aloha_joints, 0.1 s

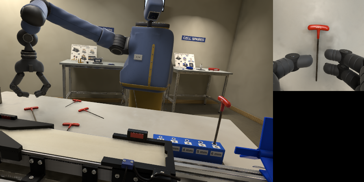R joints 123 52 -130 102 -74 17 -2, 752 -434 828, 0 0 -100, -74 67 0, 20, tips 0 -22 159, 15 20 160, -15 21 160. Torso joints 499. Base. Camera 1396 182 1087, -95 -17 -25, -20 98 8
[2.155, 0.899, -2.262, 1.785, -1.286, 0.294, -0.034, 0.13, 0.000, -0.022, 0.159, 0.015, 0.020, 0.160, -0.015, 0.021, 0.160, 0.499, 0.000, 0.000, 0.000]

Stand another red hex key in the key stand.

[2.132, 0.901, -2.261, 1.784, -1.270, 0.276, -0.031, 0.13, 0.000, -0.022, 0.159, 0.015, 0.020, 0.160, -0.015, 0.021, 0.160, 0.499, 0.000, 0.000, 0.000]
